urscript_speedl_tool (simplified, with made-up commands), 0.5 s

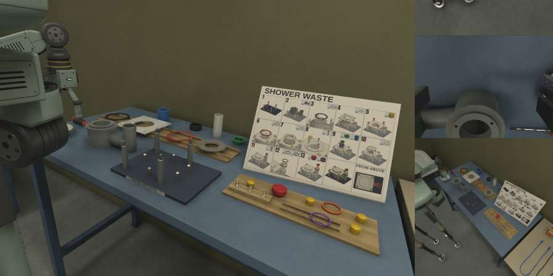R -455 263 788, 0 100 0, -85 0 52, 120. Base. Camera 1252, 3 37 93, 100 -7 0

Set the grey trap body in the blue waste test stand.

speedl(in_tool([0.000, 0.000, 0.000, 0.00, 0.00, 0.00]), a=5)
rq_move(0)
set_base([0.015, 0.019, 0.007])
